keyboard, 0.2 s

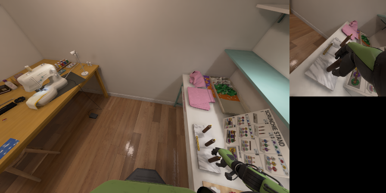R 450 715 116, 0 100 0, 14 0 99, 39, tips 15 20 125, 24 73 125, 7 74 125, -10 40 66. Base. Head 5 48. Camera 1582, 0 74 67, 100 0 0

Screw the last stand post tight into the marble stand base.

> q4
